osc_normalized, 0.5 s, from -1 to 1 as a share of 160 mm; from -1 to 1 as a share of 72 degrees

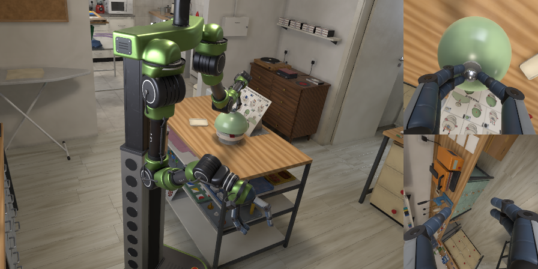R 503 -363 384, 61 -12 -78, -79 0 -62, 72, tips 0 -45 145, 12 44 147, -12 44 147. L 72 819 244, 8 -2 -100, -95 31 -8, 22, tips 0 20 144, 12 -19 146, -12 -18 146. Base. Camera 578 -1159 1093, -30 83 -47, 92 38 9

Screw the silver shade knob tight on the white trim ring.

[0.000, 0.000, 0.000, 0.000, 0.000, 0.000, -0.14, 0.000, 0.000, 0.000, 0.000, 0.000, 0.000, 0.000, 0.000, 0.000, 0.001, -0.004, -0.001, -0.002, 0.002, 0.248, 0.62, 0.000, 0.006, 0.001, 0.000, -0.007, 0.000, 0.000, -0.008, 0.000, 0.000, 0.000, 0.000]
